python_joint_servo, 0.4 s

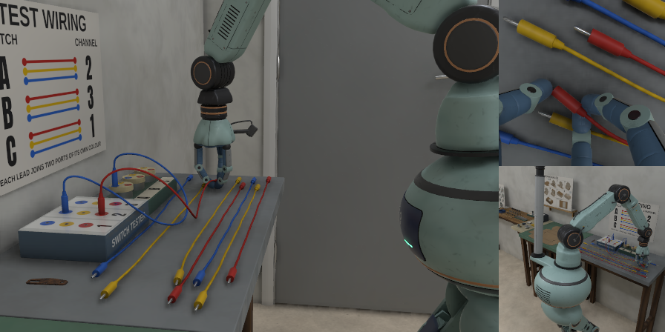R joints 26 43 96 2 33 -111, 456 -244 16, 0 -5 -100, 9 99 -5, 20, tips 0 -39 148, 7 4 147, -6 3 147. Torso joints 278. Base. Camera 224 885 308, 13 -97 -22, -99 -14 0
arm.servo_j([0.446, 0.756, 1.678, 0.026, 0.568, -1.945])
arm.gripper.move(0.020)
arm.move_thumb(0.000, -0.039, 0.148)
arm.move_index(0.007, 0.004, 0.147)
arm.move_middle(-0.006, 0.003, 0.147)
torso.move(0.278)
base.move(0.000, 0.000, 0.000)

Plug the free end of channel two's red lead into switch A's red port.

arm.servo_j([0.377, 0.742, 1.723, -0.299, 0.521, -1.597])
arm.gripper.move(0.022)
arm.move_thumb(0.000, -0.039, 0.144)
arm.move_index(0.008, 0.004, 0.145)
arm.move_middle(-0.008, 0.006, 0.146)
